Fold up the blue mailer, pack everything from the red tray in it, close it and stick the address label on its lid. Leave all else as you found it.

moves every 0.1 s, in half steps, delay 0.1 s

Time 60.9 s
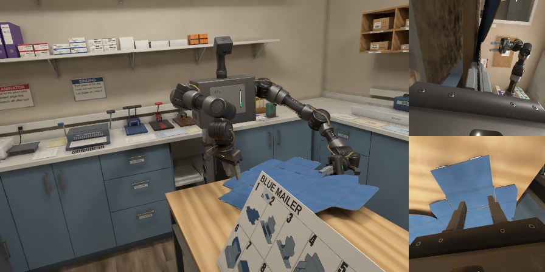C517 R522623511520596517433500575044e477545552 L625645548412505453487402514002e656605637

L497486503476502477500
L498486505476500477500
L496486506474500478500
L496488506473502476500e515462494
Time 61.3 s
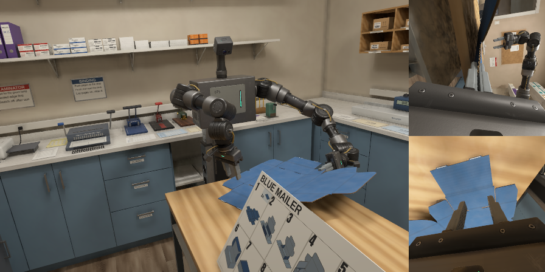C517 R522624511520596517433500575044e477545552 L625642549413509451474408529002e661598638

L496488506475502476500
L496488506476502477500
L494490507476502477500
L494490507475502476500
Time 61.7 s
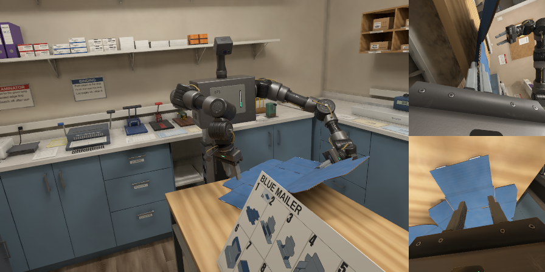C517 R522624511520596517433500575044e477545552 L624640550415513449462418543002e664591638

L493490509478500477500
L493490509476500477500e517458506
L493492509476502477500e518464512
L494490507475502476500
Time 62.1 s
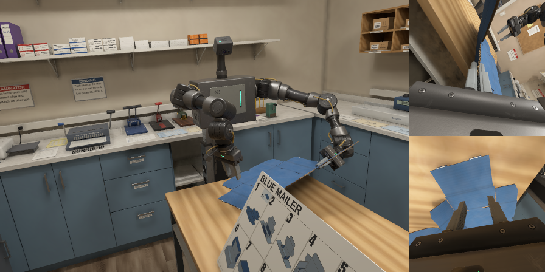C517 R522624511520596517433500575044e477545552 L623638551417517447451432554002e667583638

L495490509478502477500e515470516
L494492507482500481500
L496496506485500484500
L497498503
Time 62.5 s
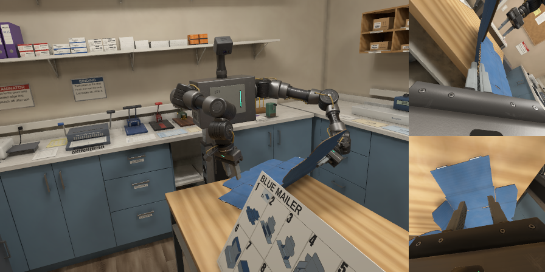C517 R522623511520596517433500575044e477544552 L621636553419520444443446563002e670578641

hold
hold
L497500503495502493500e505498507
L496498506489502489500
L495496509482500483500e510488515
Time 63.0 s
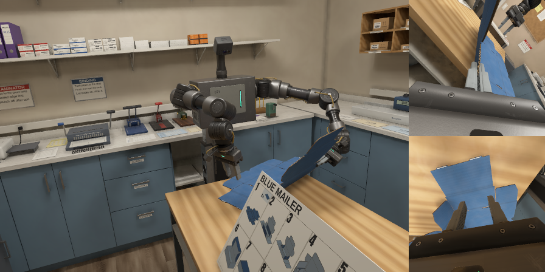C517 R522624510520596517433500575044e477545552 L621636553420521444442450565002e671577642

L492494507479500480500e509486518
L490494508478500477500
L491496510476500477500e511492522
L491500510476502477500e512500523
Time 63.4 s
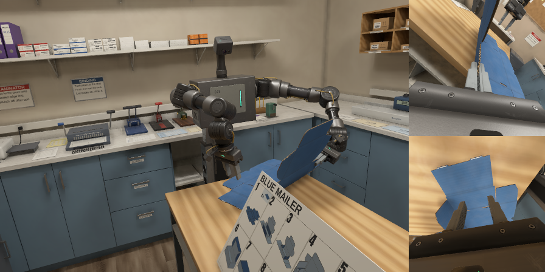C517 R522623511520596517433500575044e477544552 L620634554422522441437465570002e672575645

L491498510476502477500
L491498510477500479500e508500520
L491500510477500479500
L491500510477500479500e507504519
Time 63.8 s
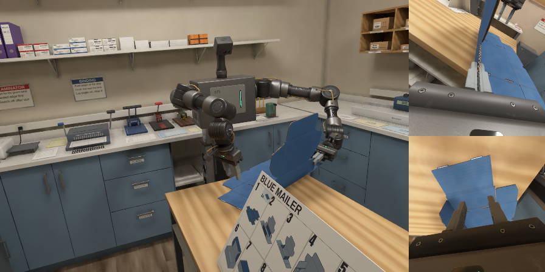C517 R522623511520596517433500575044e477544552 L618634556426523437434486574002e674575649

L490502508476502477500e506506519
L491502510476502477500
L491502510478500479500
L491504510478500479500
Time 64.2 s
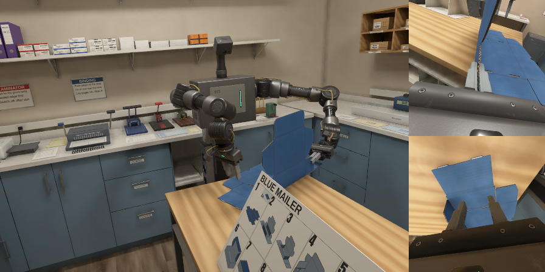C517 R522623511520596517433500575044e477544552 L616634558429524434434507574002e675576653

L491504510478500477500
L489506511478500477500
L489506511478500477500
L489506511478500477500e504514516
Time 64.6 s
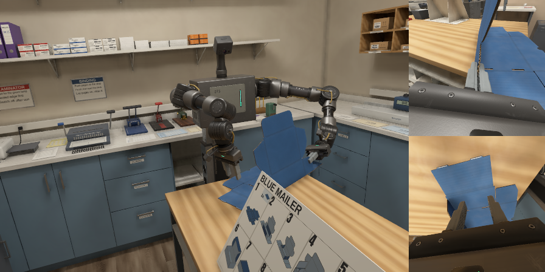C517 R522624511520596517433500575044e477544552 L615634560432522430436528571002e676576655

L491506510478500479500
L495506509482500481500
L496504506488500486500
hold
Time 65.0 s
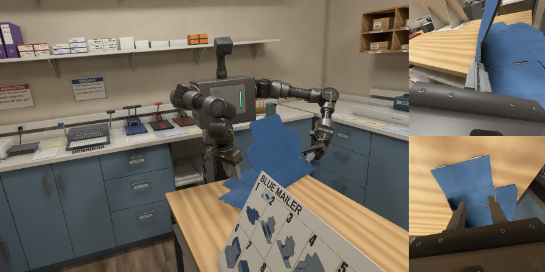C517 R522623511520596517433500575044e477545552 L613635562435521427440546566002e676579657

L498502501499500496514
L502500499503500501506
L501500497506500504516
L503498497509500507500
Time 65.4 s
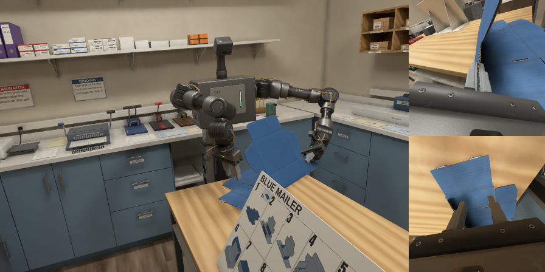C517 R522623511520596517433500575044e477545552 L613636563436521426442549565007e676579657

L503498497512500508521
L504494494513500512500
L504494494513500512510
L503494492513500512500
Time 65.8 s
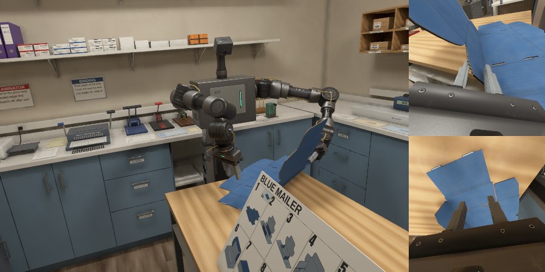C517 R522624511520596517433500575044e477545552 L613635562434522428439541568029e677578657

L504496494513500512510
L504496494513500512500
L506498493513500512510
L504498494513500512500
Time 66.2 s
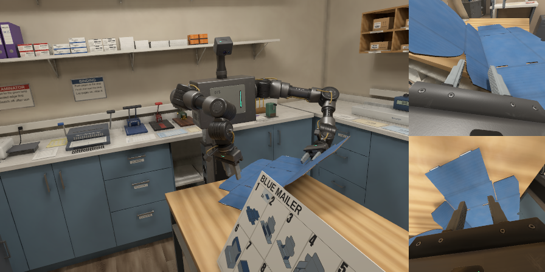C517 R522624511520596517433500575044e477545552 L614635561433523430436529571049e676577657

L504500494513500512500
L506498493513500512500
L506498493513500512500
L505498496511500511500
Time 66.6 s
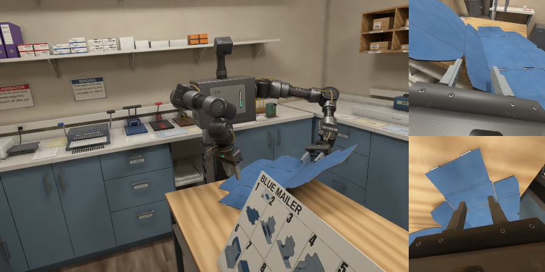C517 R522624511520596517433500575044e477545552 L615634559431524432434517573059e676577656

L503500497507500508500
L501500497504500505500
hold
hold
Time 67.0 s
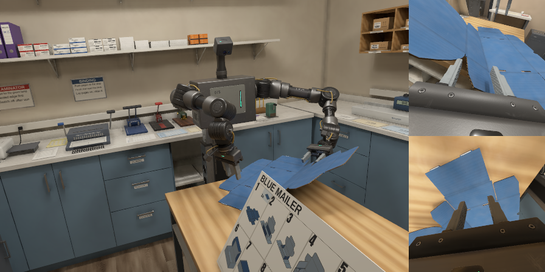C517 R522623511520596517433500575044e477545552 L616634558429524434434509574059e676578655

L503500503506500504506
L505500507512500513500
L511498511517500521500
L512500513522500528500
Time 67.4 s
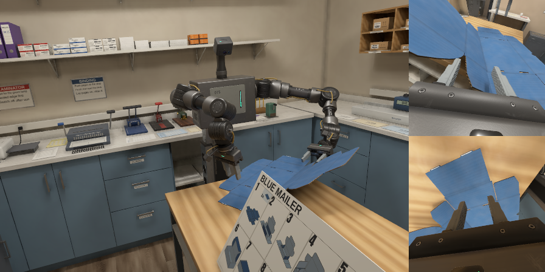C517 R522624511520596517433500575044e477545552 L616634559428524434433504574065e676578655

L510500513526498528500
L507502512528498527500
L504506511532496526500
L502508510532494526504
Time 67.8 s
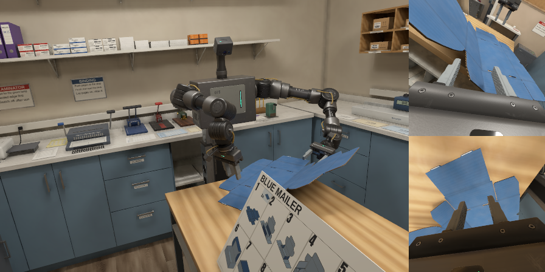C517 R522623511520596517433500575044e477545552 L618634561425521437434480572065e676580657

L499508509531494524500e499500503
L499508509531494524497
L501506508533494523500
L501510508533492523500
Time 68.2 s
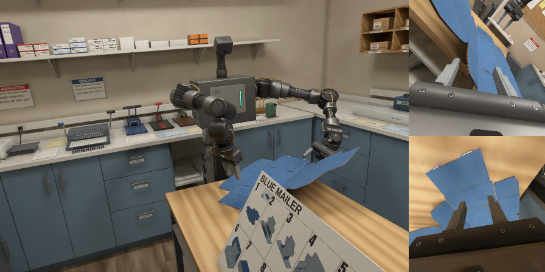C517 R522623511520596517433500575044e477544552 L619636563424521439437454563066e676580658

L500510506533494523500
L497510503531496524484
L493510492529500525500
L486514482528502526492
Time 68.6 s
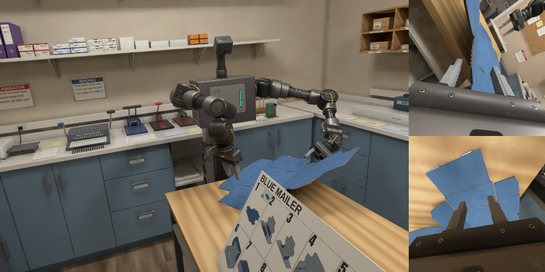C517 R522623511520596517433500575044e477544552 L619638564422522441444432547052e676582659

L487514479524504523500
L491512484518502517500
L497506493510502509500
hold
